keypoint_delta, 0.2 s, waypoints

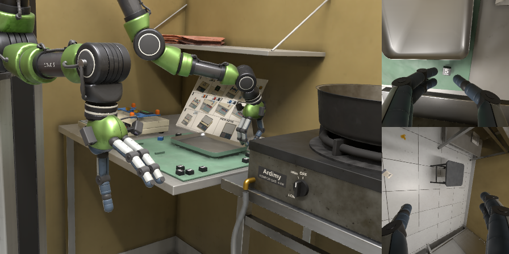R -98 275 690, 44 81 -38, 62 -58 -53, 126, tips 0 -75 146, 12 74 147, -12 74 147. L 230 358 1433, -8 100 -5, 81 9 58, 29, tips 0 24 145, 12 -23 146, -12 -23 146. Base. Camera 423, 1 21 98, 100 -5 0

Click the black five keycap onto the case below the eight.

R500500500500500500500500500t500500500i500500500m500500500 L505508497502500499499500504t500501500i500500500m500500500 B500500500
